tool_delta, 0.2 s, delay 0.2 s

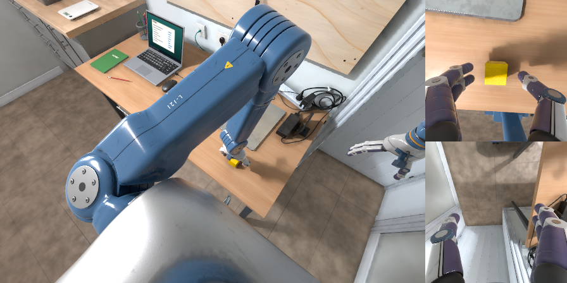R 541 565 239, 0 100 0, -77 0 63, 126, tips 0 -75 146, 12 74 147, -12 74 147. L 90 718 330, 13 98 17, 79 0 -61, 77, tips 0 48 145, 12 -47 147, -12 -47 146. Camera 767, -1 87 50, 100 1 0

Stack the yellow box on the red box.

R500500500 L497499511500500500501t500500500i500500500m500500500
